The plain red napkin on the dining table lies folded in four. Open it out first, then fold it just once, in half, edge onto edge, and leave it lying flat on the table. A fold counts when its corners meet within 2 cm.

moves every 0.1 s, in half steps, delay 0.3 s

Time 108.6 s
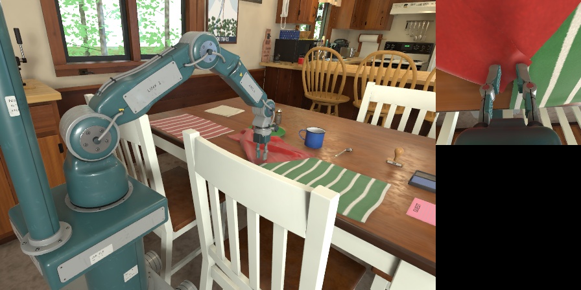C523 R547609485505600496575494434019

hold
hold
R498500499502504501490
R498500499502506501490
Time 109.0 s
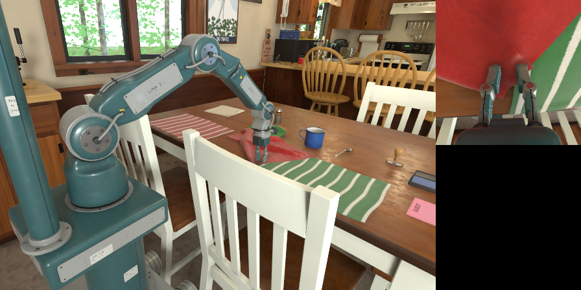C523 R547612485506600495575492434019

R498500499500502500490
R496500499500494500494
R496500499499492502500
R498500499499492502500
R498500499500498500495
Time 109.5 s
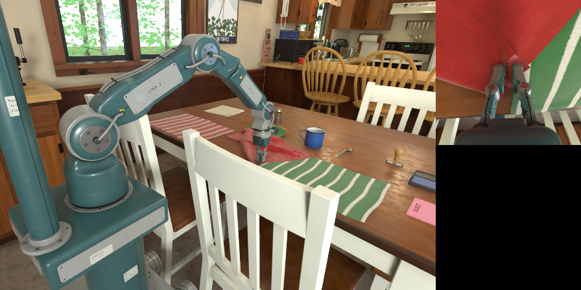C523 R547611485506600495573493432009

R498498499500504500500
R498492499502504501500
R498484499
R499474497500502500500
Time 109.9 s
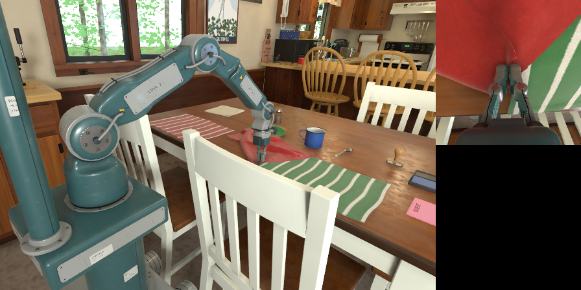C523 R547612485505600495576493436002

R498468499
R498478499
hold
hold
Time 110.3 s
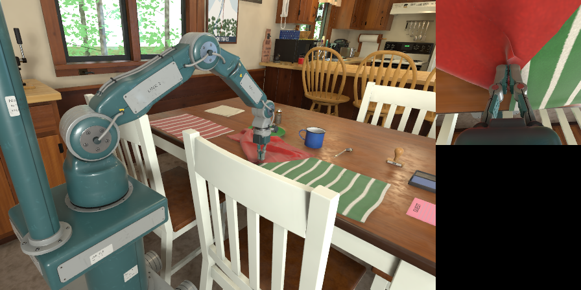C523 R547610485505600495575493434002

hold
R514478503503494499500
R529458507508488497500
R541444512510486495500
R546440514510484495500
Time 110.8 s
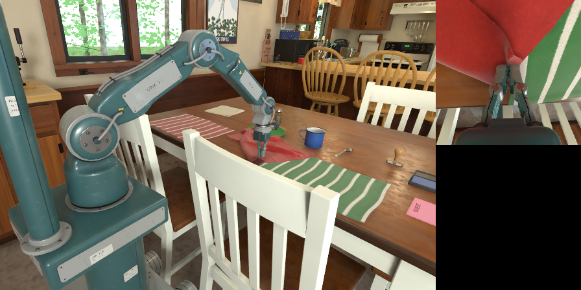C523 R547606485505600495575493434002

R556444516509480493500
R564454517508480490500
R572470519508478486500
R576482521507478481500
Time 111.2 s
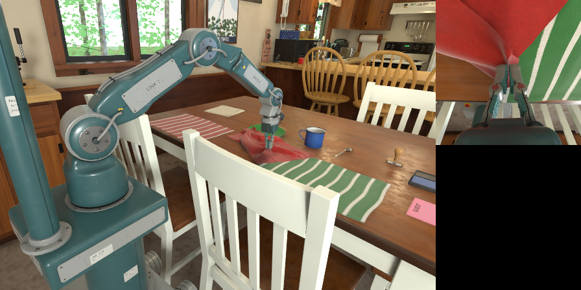C523 R556596488508600502581495442002

R573496522507478481500
R573508522506478479500
R567524520508480475500
R562532518510482469500
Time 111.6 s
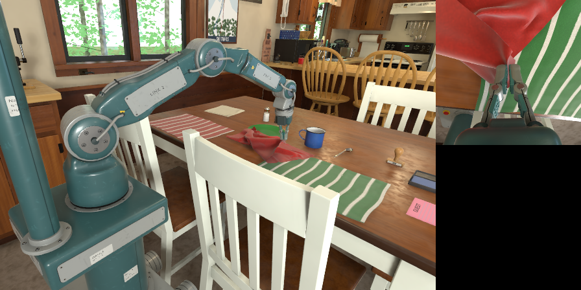C523 R571589492516598510589490455002

R554540515511484468500
R548544514508484469500
R542544514506486472500
R534536511507488477500
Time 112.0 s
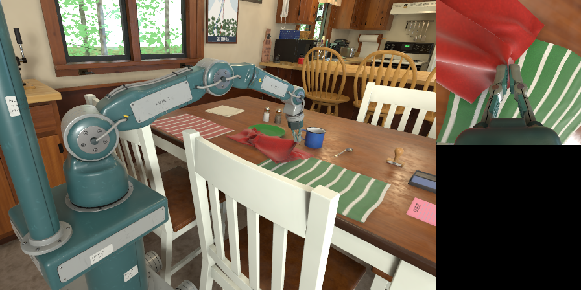C523 R587594497531593519592476469002

R517520505
hold
R498498499501500498500
hold
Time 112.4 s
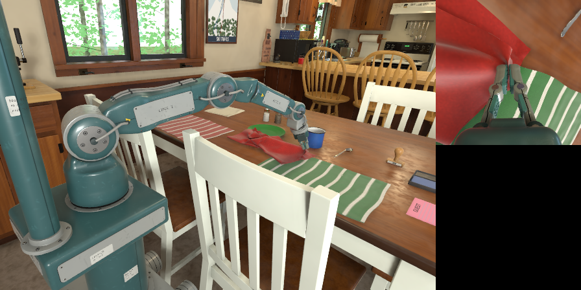C523 R597603500546584528588459477002

hold
R506504502506500490500
R514512503512500479500
R518516503514500475500
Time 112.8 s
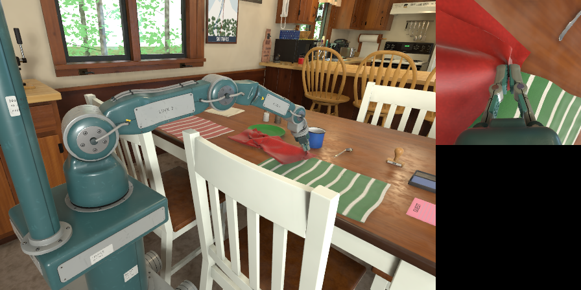C523 R598604500548583529588458477002

R516514502513500477517
R510508502509504488500
R502500501505504498500
R498492499503500499500
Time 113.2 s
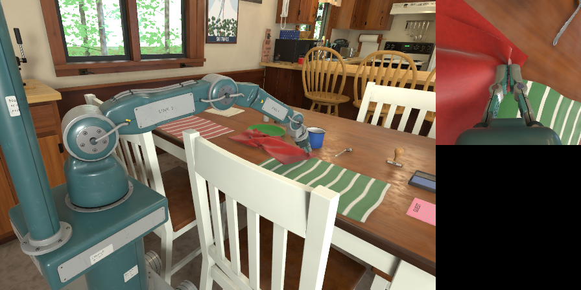C523 R600607501556576533583451474002

R495488496499498497500
R488470493497498497500
R477452493497500503500
R454440497496510522500
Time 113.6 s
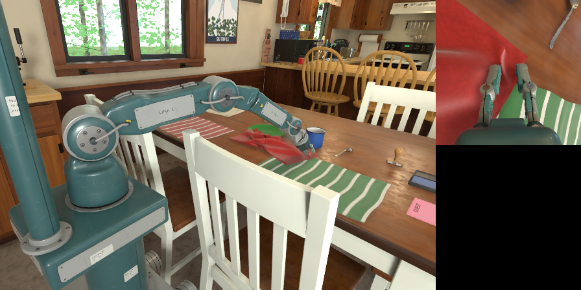C523 R602609501562570537579446470019

R428438502495524541500
R411446513493534557500
R404460520491538567500
R400476532489542562500
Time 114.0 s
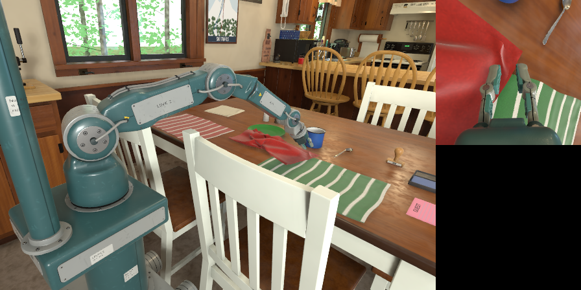C523 R598602500560572535580447471019

R399490540487544551500
R401506549486542542500
R408516554487540534500
R422518547488534525500
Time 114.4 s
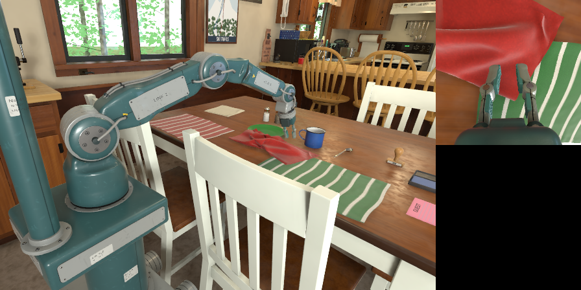C523 R577591505527595516584485447019

R441514535490524520500
R465508518496514511500
hold
hold
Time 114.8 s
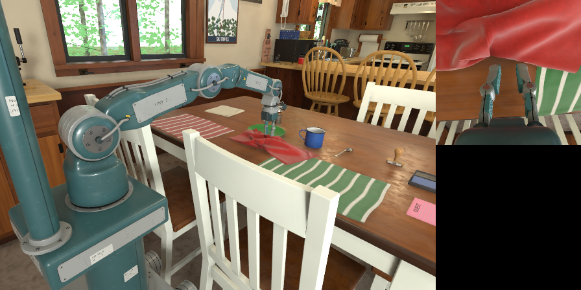C523 R559594515507600503569498427019

hold
hold
R497518497499492502514
R495542496499484502535
R493560495500478500500
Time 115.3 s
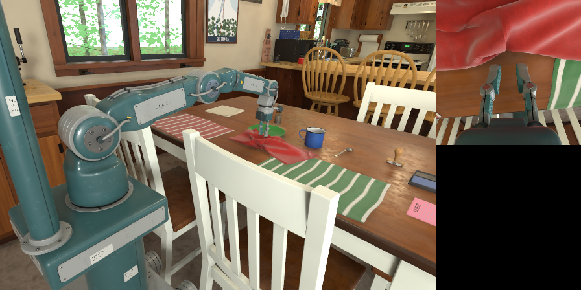C523 R553595518501600500562500422019

R493562495501476498522
R495548496500482500500
R496528499
R498516499503498499500
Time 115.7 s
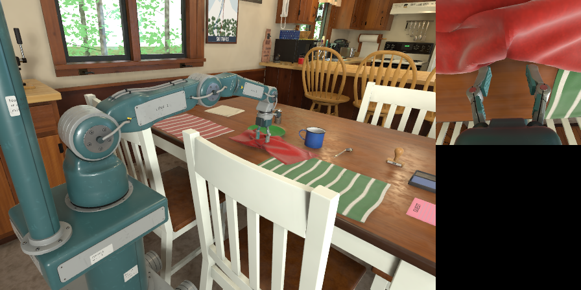C523 R553602518500600499568500427043

R498514499
R499508497500500500500
hold
hold
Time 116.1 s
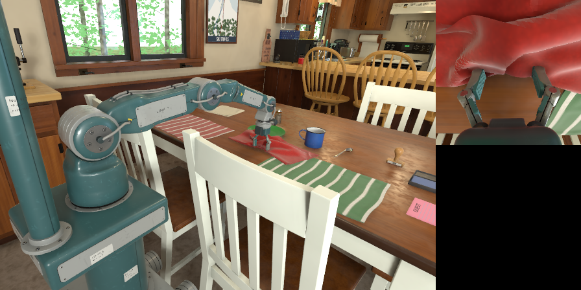C523 R552613518500600500576500435056

R484502485
R472502474
R463502468
R460500465
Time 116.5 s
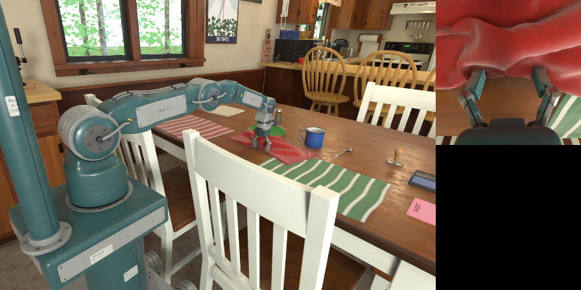C523 R552613518500600500576500435057

R458500464
R458500464
R458500464
R460500465
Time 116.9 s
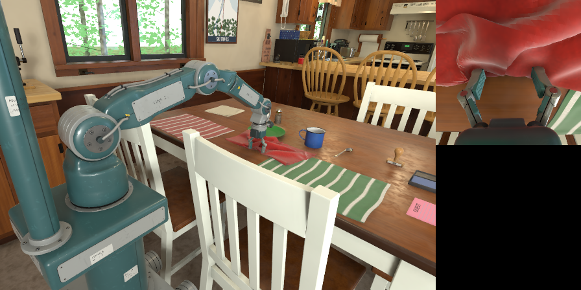C523 R546613512500600501576500435056

R460500465
R460500465
R460500465
R460500465
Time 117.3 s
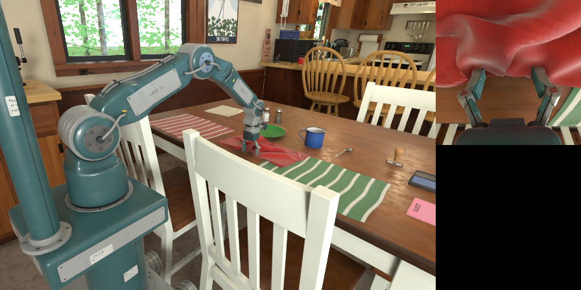C523 R537613504500600501576500435056

R459500467
R459500467
R460498465
R460498465
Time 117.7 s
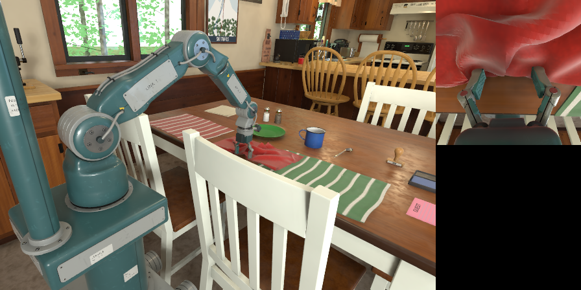C523 R529613497500600500576500435056

R463490468
R468478472
R479448481
R489426489
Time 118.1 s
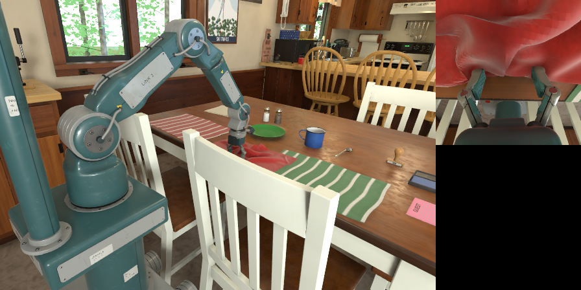C523 R521613490500600500576500435056

R493426495
R493442495
R495468496
R499488497
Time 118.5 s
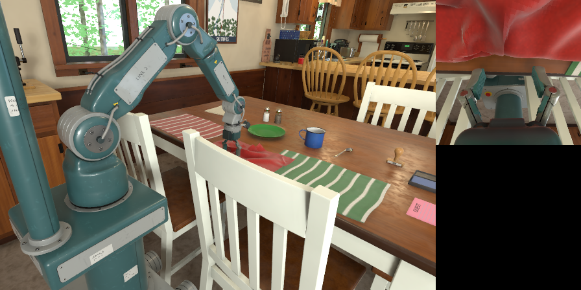C523 R516604486500600500576500435056

hold
hold
R496500522500482500500
R493504546500462500495
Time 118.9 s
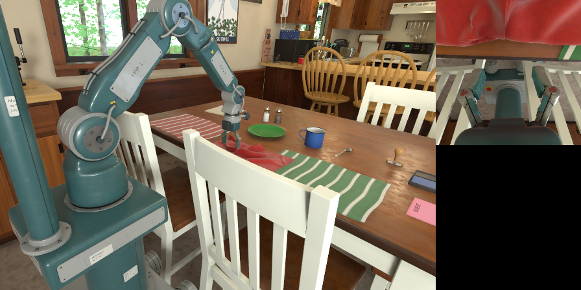C523 R515596485500600500576500435056

R488510568500444500500
R486512585500430500495
R484514595500422500500
R484514595500422500496
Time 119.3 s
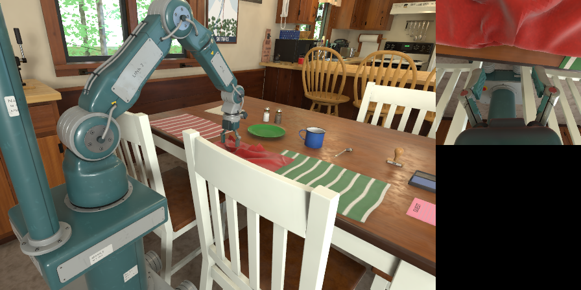C523 R515597490500600500584500446053

R484514595502422501500
R485514593502422501497
R485512593503424499500
R485512587503428499500
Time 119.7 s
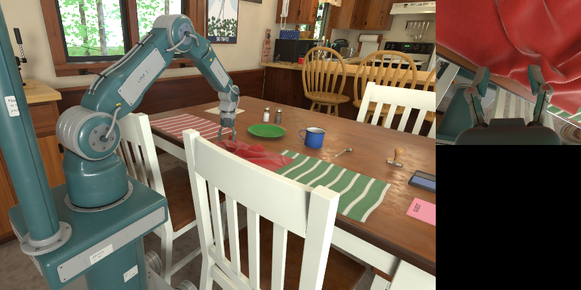C523 R512600508500600499600500493046

R490516565500444500500
R493520540500464500500
R496522520502482501500
R500524506
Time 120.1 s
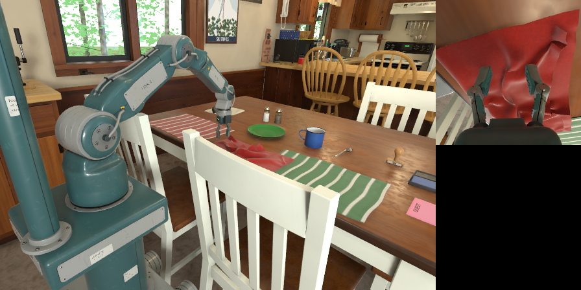C523 R508604531500600500583500555041

R501524498
R499522497
R499512497
R499502497501500498497
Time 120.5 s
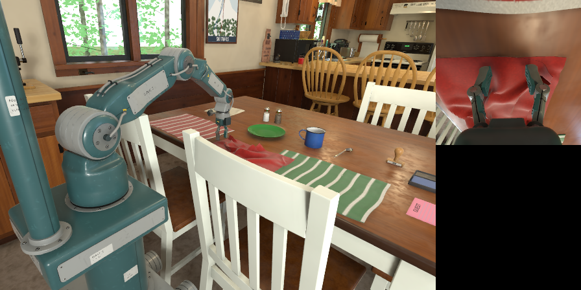C523 R508609537500600499572501569041

hold
hold
hold
hold
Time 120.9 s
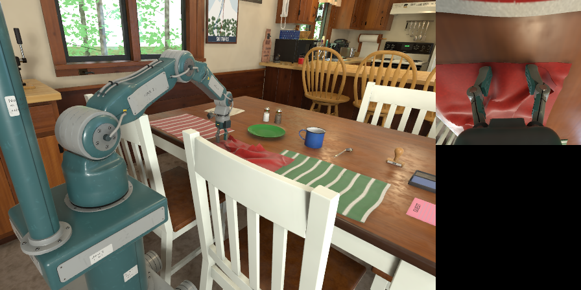C523 R508612537500600500572500569041

R491502505
R483502515
R479502520
R479502520
R477502519
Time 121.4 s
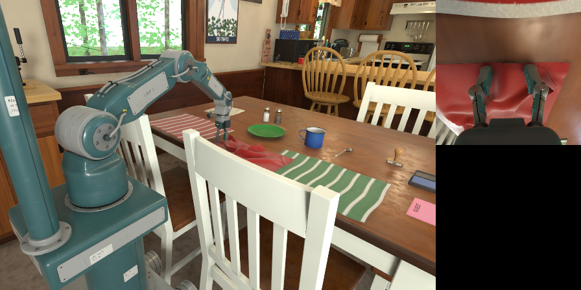C523 R507612538500600500572500569039

R480498518
R487480512
R494458504
R509438493
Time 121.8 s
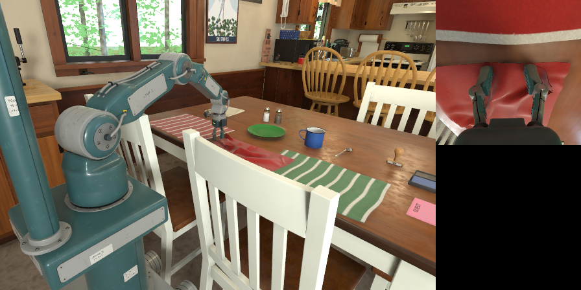C523 R503612543500600500572500569039

R521434485
R523440481
R517454483
R510474491
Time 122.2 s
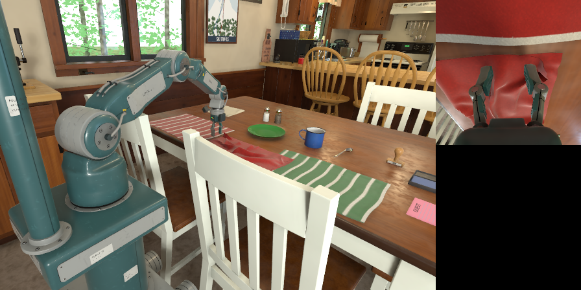C523 R502605544500600500572500569039

R503490497
hold
hold
R506508513500500500495
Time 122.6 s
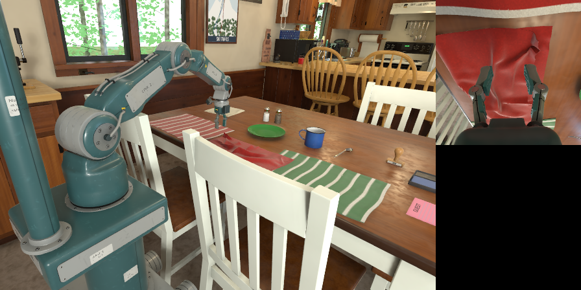C523 R506596541500600500572500569039

R515522527503500499486
R518534535
R520534538505500498500
R513532527
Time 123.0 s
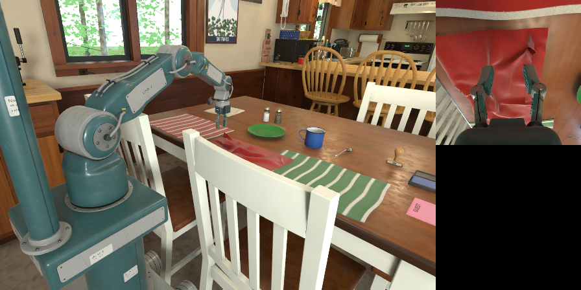C523 R507597543500600500572500569030

R506524511
R501520503
R500518500
R501518498
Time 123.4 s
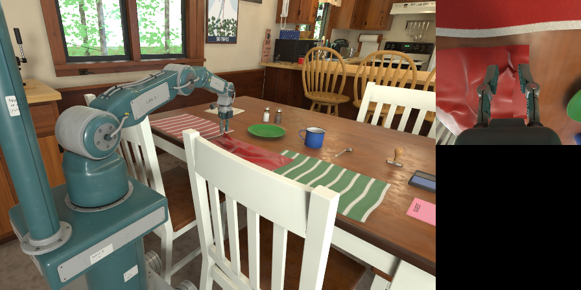C523 R511604550501600502572497569025

R499518497500502500476
R499510497500504500500
R499500497503506499500
R499496497503502499500
